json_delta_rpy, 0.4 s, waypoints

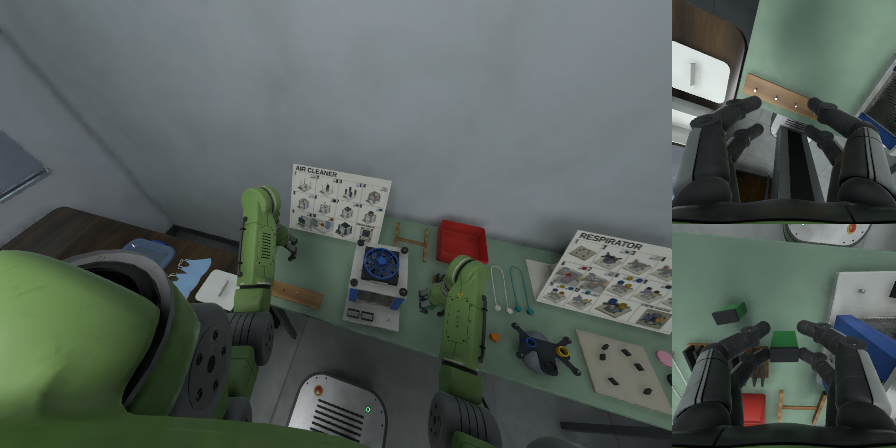R 450 -206 111, 2 1 -100, -11 99 1, 29, tips 18 -22 147, 18 22 147, -18 24 147, -18 -24 147. L 438 322 209, 0 0 -100, 37 -93 0, 51, tips 18 33 147, 18 -33 147, -18 -33 147, -18 33 146. Base. Head 17 52. Camera 107 22 887, 59 18 -79, 30 -96 0

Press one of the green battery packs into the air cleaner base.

{"right": {"position": {"x": -66.2, "y": 64.0, "z": 18.3}, "rotation": {"roll": -0.4, "pitch": 0.9, "yaw": 0.0}, "thumb": {"thumb_x": 0.0, "thumb_y": 0.2, "thumb_z": -0.2}, "index": {"index_x": 0.0, "index_y": -0.3, "index_z": 0.5}, "middle": {"middle_x": 0.0, "middle_y": -8.0, "middle_z": -2.0}, "ring": {"ring_x": 0.0, "ring_y": 8.0, "ring_z": -2.0}}, "left": {"position": {"x": -0.8, "y": 0.2, "z": 0.3}, "rotation": {"roll": 0.0, "pitch": -0.1, "yaw": 0.0}, "thumb": {"thumb_x": 0.0, "thumb_y": -0.2, "thumb_z": 0.1}, "index": {"index_x": 0.0, "index_y": 0.1, "index_z": 0.1}, "middle": {"middle_x": 0.0, "middle_y": -0.5, "middle_z": 0.1}, "ring": {"ring_x": 0.0, "ring_y": 0.4, "ring_z": 0.1}}, "base": {"forward": -0.4, "left": 0.0, "turn_left": 0.0}}
